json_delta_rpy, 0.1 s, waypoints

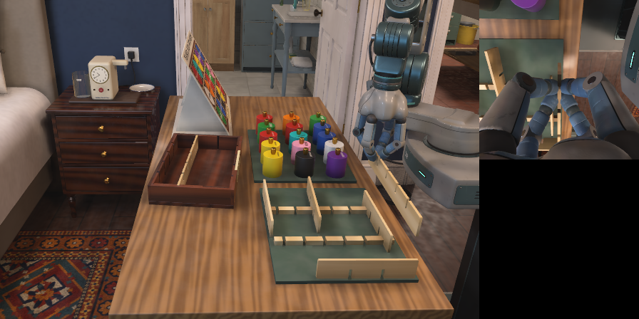R 312 123 132, 0 1 -100, -71 70 0, 4, tips 0 -11 155, 12 0 155, 0 12 156, -11 0 156. Base. Camera 684 1111 585, -5 -90 -43, -100 4 2

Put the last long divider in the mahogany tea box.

{"arm": {"position": {"x": -0.1, "y": -0.5, "z": 3.4}, "rotation": {"roll": 0.0, "pitch": 0.1, "yaw": 0.0}, "grip": 0.01, "thumb": {"thumb_x": 0.0, "thumb_y": 24.6, "thumb_z": -17.7}, "index": {"index_x": -38.4, "index_y": 0.0, "index_z": -31.8}, "middle": {"middle_x": 0.0, "middle_y": -37.5, "middle_z": -31.8}, "ring": {"ring_x": 37.9, "ring_y": 0.0, "ring_z": -32.0}}, "base": {"forward": 0.2, "left": 0.0, "turn_left": 0.0}}
